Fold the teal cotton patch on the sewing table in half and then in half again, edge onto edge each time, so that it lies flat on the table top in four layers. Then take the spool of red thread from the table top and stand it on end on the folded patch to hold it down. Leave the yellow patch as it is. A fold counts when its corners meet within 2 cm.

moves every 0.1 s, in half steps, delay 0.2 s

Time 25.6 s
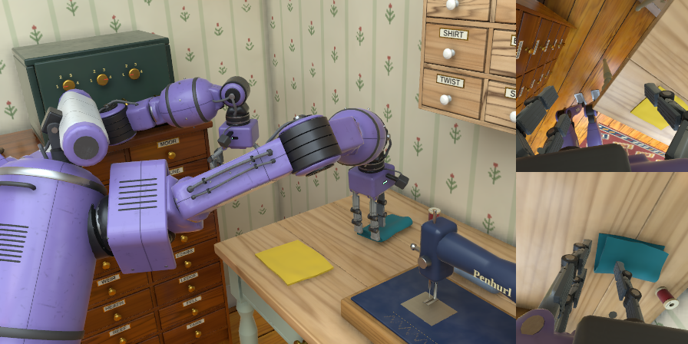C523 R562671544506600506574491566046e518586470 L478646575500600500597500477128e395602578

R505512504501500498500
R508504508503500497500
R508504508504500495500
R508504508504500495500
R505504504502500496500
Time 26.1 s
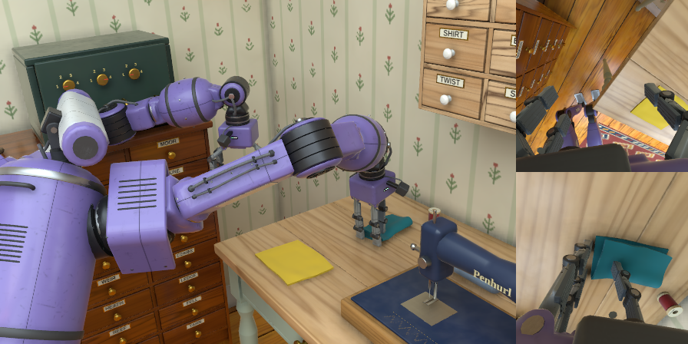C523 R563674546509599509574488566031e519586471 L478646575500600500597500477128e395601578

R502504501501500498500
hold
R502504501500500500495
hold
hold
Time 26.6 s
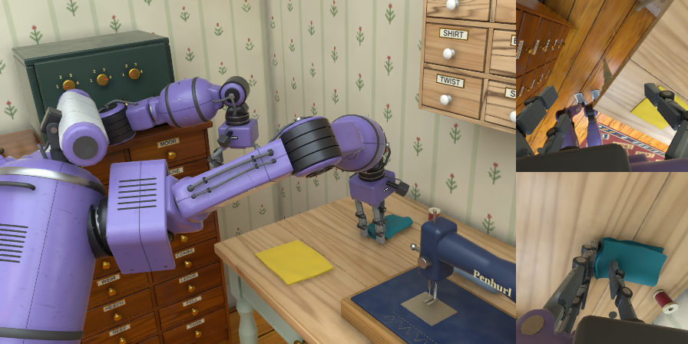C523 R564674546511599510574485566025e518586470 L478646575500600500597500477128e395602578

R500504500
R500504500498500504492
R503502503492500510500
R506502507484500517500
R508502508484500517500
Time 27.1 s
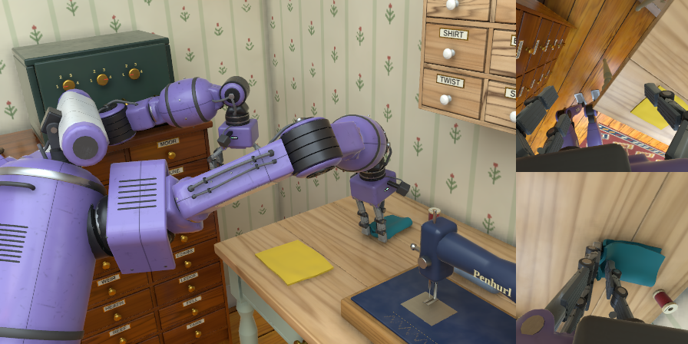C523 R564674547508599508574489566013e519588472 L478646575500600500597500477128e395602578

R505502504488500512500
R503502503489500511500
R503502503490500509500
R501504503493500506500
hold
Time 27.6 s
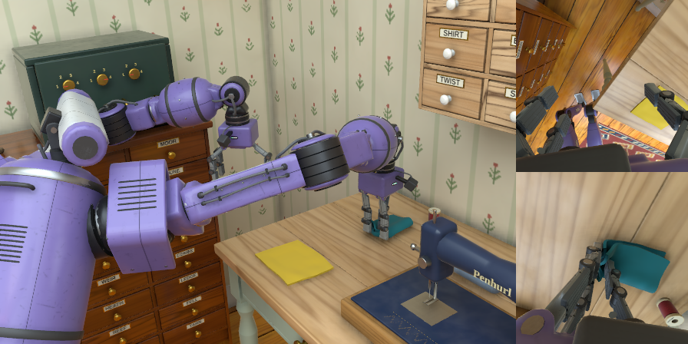C523 R566674548496600496575506566012e524599480 L478646575500600500597500477128e395601578

hold
R500504500500500500497
hold
R500504500500500500497
R500504500499500502506
R500504500499500502500
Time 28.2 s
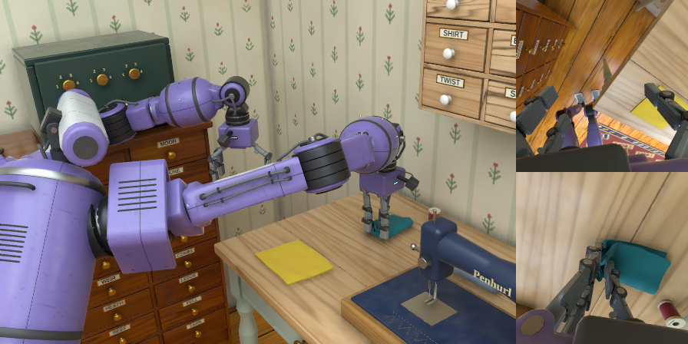C523 R566674548495600496575507566012e524599480 L478646575500600500597500477128e395602578

R500502500500500500490
R498502499500500500495
R496498498500500500507
R493494495
R486492488499500502500
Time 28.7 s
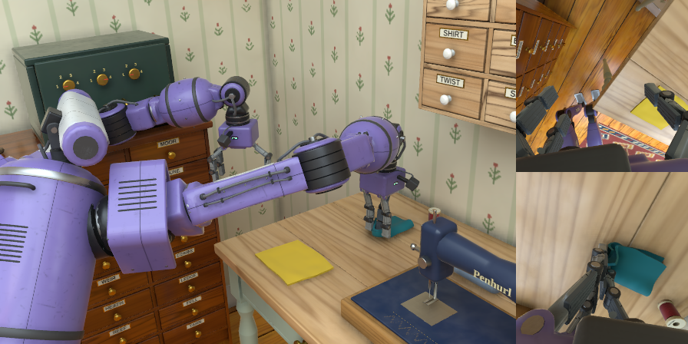C523 R566674548495600496575507566000e524599480 L478646575500600500597500477128e395602578

R477492477
R466494468497500501500
R458498461497500503500
R454500459
R457498463498500504500
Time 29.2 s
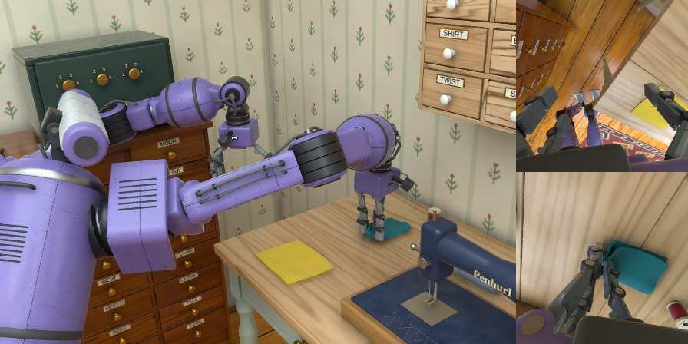C523 R559672542494600494575508566009e521590474 L478646575500600500597500477128e395602578

R465498470
R477498477497500503500
R489488489495500507500
R502478501494500508500
R511474511494500508500
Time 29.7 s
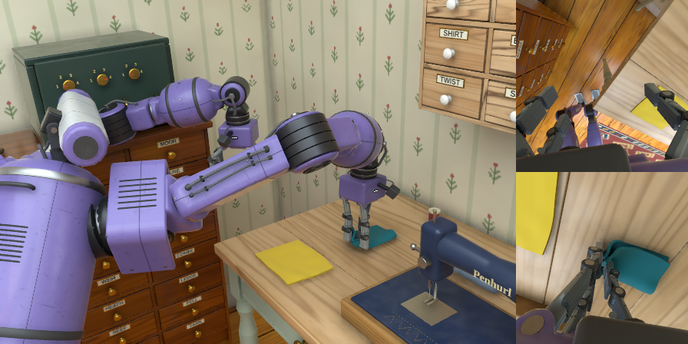C523 R550671534492599492574511566009e517583469 L478646575500600500597500477128e395602578

R515472515492500508500
R520472519493500506500
R522476520494500504500
R514488512497500503500
R505498504
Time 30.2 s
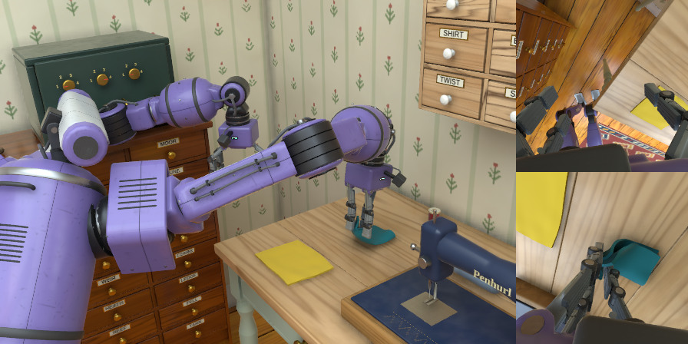C523 R554664537485598487573520565009e521590475 L478646575500600500597500477128e395601578

hold
hold
hold
R510498506499502502500
R521498513498506504500
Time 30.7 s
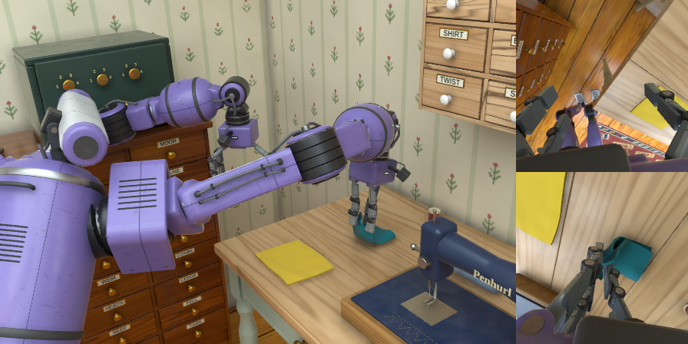C523 R555663538484598486573522565009e521592475 L478646575500600500597500477128e395601578

R524500516497506503500
R522500514497506503500
R519500512497506503500
R519504512497504503500
R518506514497504501500
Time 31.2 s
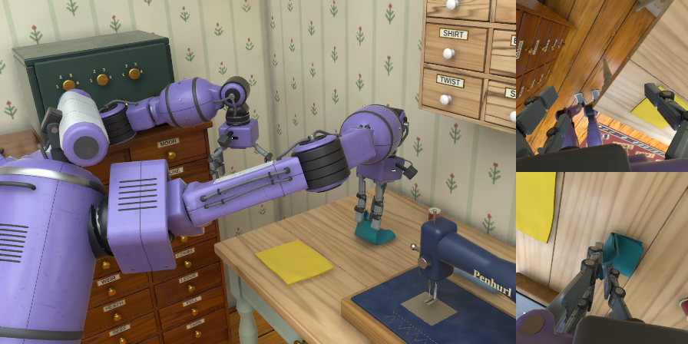C523 R560662541480597485576525560009e524601482 L478646575500600500597500477128e395601578

R518506514497504501500
R515506511497502503500
R511510509497500503500
R511512509497500503500
R511512509497500503500
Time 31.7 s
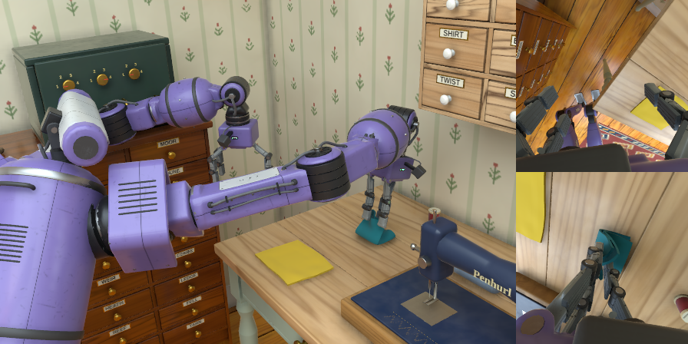C523 R565664545476596483576529557009e525610491 L478646575500600500597500477128e395601578

R510518508496498505500
R510522506496500505500
R507516505497500503500
hold
hold
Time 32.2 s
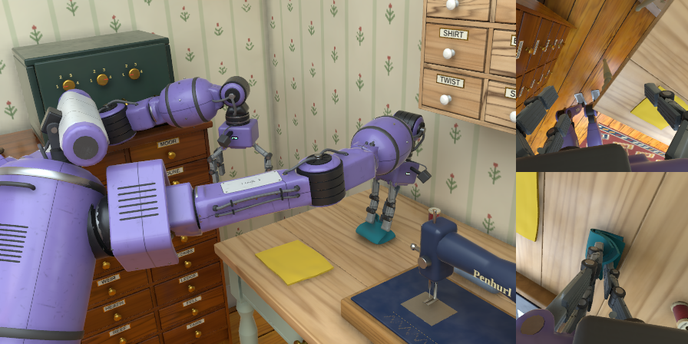C523 R568668547472594480575534557009e525616501 L478646575500600500597500477128e395602578

hold
R500500500500500500505
hold
R500500500
hold
hold
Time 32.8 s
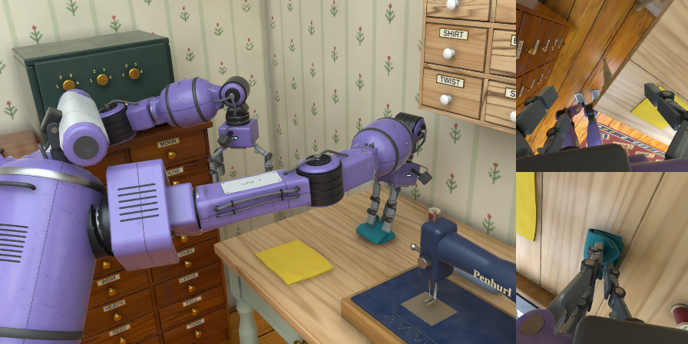C523 R568669547472594479575535557009e525616501 L478646575500600500597500477128e395602578

hold
R502500501500500500526
R508496506
R513490510
R512484512e489490537
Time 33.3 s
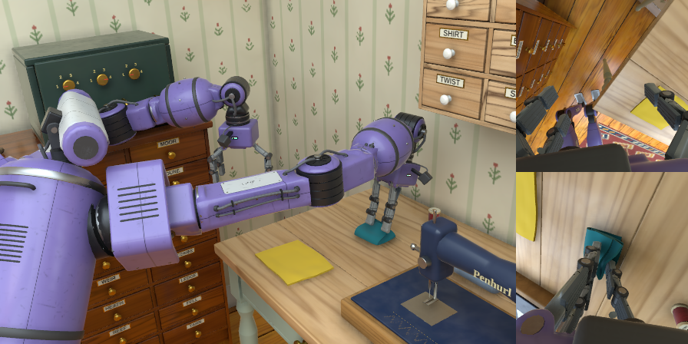C523 R568668547472594479575535557029e524617503 L478646575500600500597500477128e395602578

R511476509501500498518e490476528
R507462505506500492500
R500452500510500487500
R498448495511500485500
R497450497511500485500
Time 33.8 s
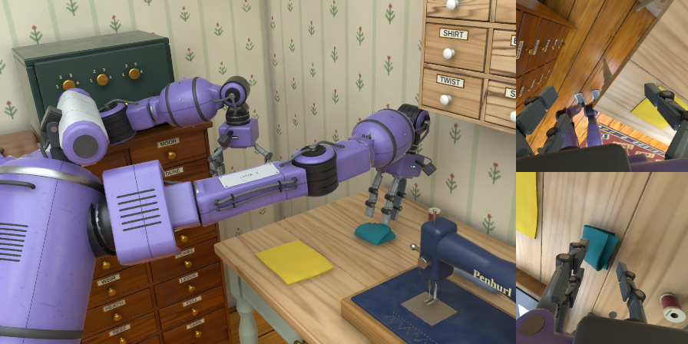C523 R571661549475595482576530557058e524611502 L478646575500600500597500477128e395601578

R498470499508500490500
R500490500
hold
hold
R506500502499510497500
